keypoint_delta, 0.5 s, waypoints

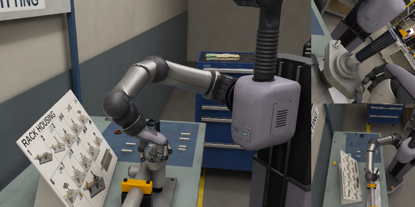R -5 436 805, 0 100 0, 99 0 12, 11, tips 15 23 90, 14 57 92, 6 37 62, -8 34 55. Base. Camera 572, 0 31 95, 100 1 0

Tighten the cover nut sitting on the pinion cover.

R500500500504501499494501503t500500500i500498499m500501500r500500499 B500500500
